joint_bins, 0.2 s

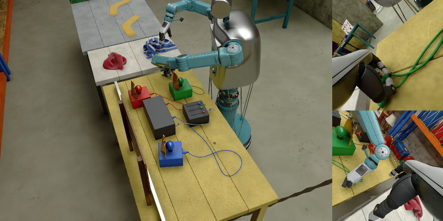R joints 80 64 -59 124 83 -71 14, 452 -203 1032, 0 0 -100, 71 70 0, 71, tips 15 -12 123, 16 105 124, 6 44 74. L joints 84 -9 -111 45 135 -65 -103, 437 -100 798, 3 -7 -100, 77 64 -2, 2, tips 18 -33 106, 19 -58 107, 7 -43 71. Torso joints 284. Base. Camera 482 1611 2159, 0 -70 -71, -100 5 -6

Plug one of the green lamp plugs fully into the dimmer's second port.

128 128 128 128 128 128 128 189 128 128 128 128 128 128 128 128 128 131 134 139 140 117 125 138 0 128 127 127 128 128 128 128 128 127 128 128 128 128
